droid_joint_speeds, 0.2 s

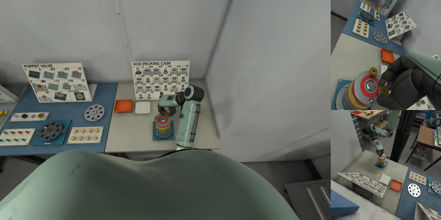R joints -21 12 109 38 -107 -62, 450 277 219, 1 1 -100, -16 99 1, 17, tips 20 36 148, 31 71 150, 7 73 149, -14 51 67. Torso joints 830. Base. Head 34 58. Camera 87 38 945, 44 30 -85, 56 -83 0

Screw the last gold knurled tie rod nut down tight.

[0.19, -0.08, 0.02, 0.09, -0.10, -0.21, 0.98, 0.000, 0.000, 0.000, 0.000, 0.000, 0.000, 0.000, 0.000, 0.000, 0.000, 0.000, 0.000, 0.000, 0.000, 0.000, 0.00, 0.00, 0.00]
